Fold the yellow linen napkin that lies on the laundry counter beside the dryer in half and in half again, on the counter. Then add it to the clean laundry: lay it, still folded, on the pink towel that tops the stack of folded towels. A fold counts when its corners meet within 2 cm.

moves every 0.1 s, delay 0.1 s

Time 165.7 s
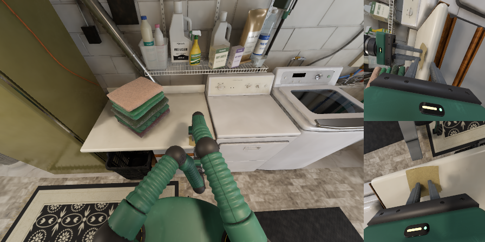C549 R520711376500600500400500500024e515609304 L520711358500519598500598481036e484628304 E504549

R496502487499495499500e508486499 L499500505
R497502490500496499500e510487500 L498501503
R497502493 L498500502
R498502496499499500500
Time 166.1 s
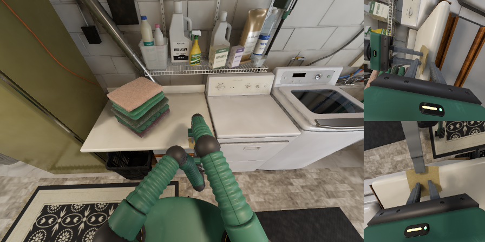C549 R519711372500600501400500494023e515604303 L520711361500519598500598481036e485628304 E504549

R498502498
hold
hold
R499502498 L499500499500500500464
hold
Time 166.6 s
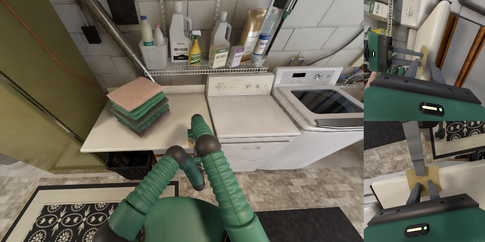C549 R519711371500600500400500493023e515604303 L520711361500519598500598481036e485628304 E504549

R499502498
hold
hold
R499502499
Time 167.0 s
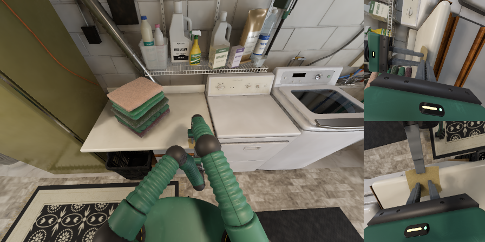C549 R519711371500600500400500493024e515604303 L520711361500518598500598482003e485628304 E504549

R500498500501500500500
R500493501503500500500
R502487501504500500500
R504483501503500499500
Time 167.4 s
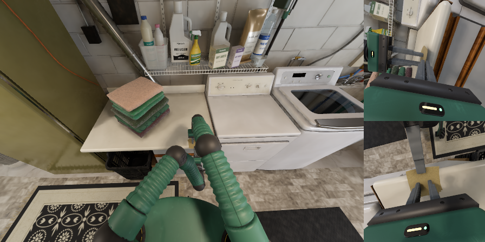C549 R519709371500600503400500493024e515600301 L520711361500518598500598482003e485628304 E504549

R510480501503500499500
R517478502503500500500
R530479502503500500500e516483498 L499500499498500500500
R542481503503501500500e515489500 L499497499495500500500
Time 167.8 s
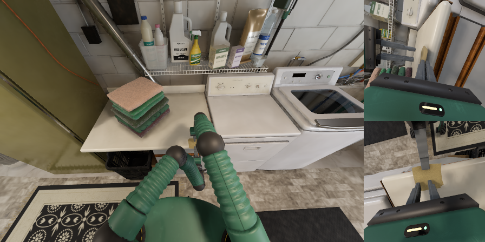C549 R526700372500600508400500493024e517592299 L520710361500518598500598482003e485627304 E504549

R548485503503500500500e519493503 L498493500491500500500
R550488502503500499500e528493505 L498489502487500500500
R548493501503500499500 L499484505484500500500
R545495500503500500500 L499479507482500500500
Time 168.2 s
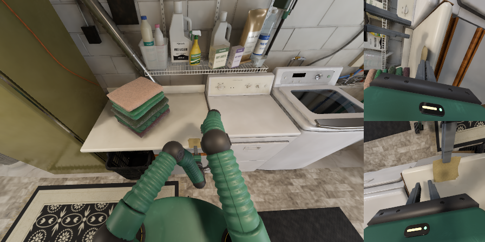C549 R546694373500599512400501493024e522589299 L520707361500532595500595468003e479614307 E504549

R538496500504500500500 L498475508481500500500
R529498499504501499500 L498473509480500500500
R514499499 L498471509480500500500
R503499499 L498471509480500500500
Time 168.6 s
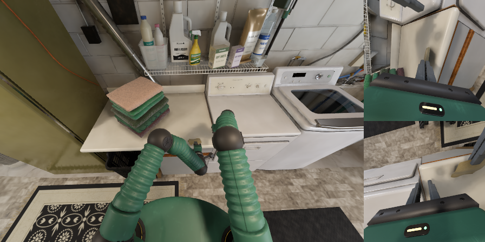C549 R560693374500599517400501494024e528586299 L520696365499557582500582443003e466594306 E504549

L498473509481500500500e485479495
L498476509481500499500
R499501499 L498480507481500499500
L499484506481500500500
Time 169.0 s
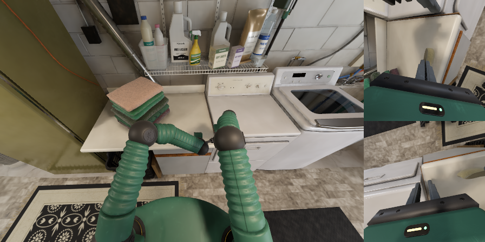C549 R561693374501599517400502494024e529587299 L520686369500577564500564423003e456585304 E504549

L499490504481500500500
L499494503482500500500
L498498501489501500500
hold
